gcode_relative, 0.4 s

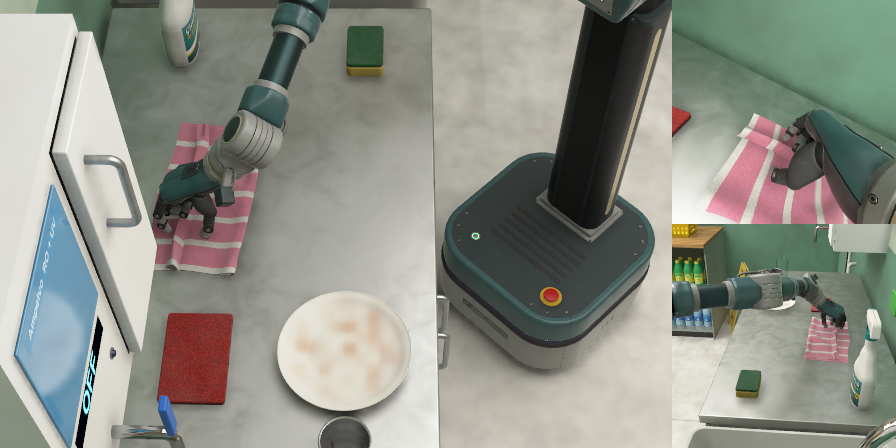R 788 -185 877, 19 8 -98, 61 -79 5, 28, tips 15 18 124, 15 78 125, 6 44 74, -10 40 66, -21 39 59. Camera 1262 746 2352, -37 -43 -83, -73 68 -3

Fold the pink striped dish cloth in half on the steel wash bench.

G91 G1 X-0.3 Y0.3 Z22.0 A0.0 B0.0 C0.0 S12.0
M100 (thumb) 0.3 9.8 0.1
M100 (index) 0.3 -12.0 0.1
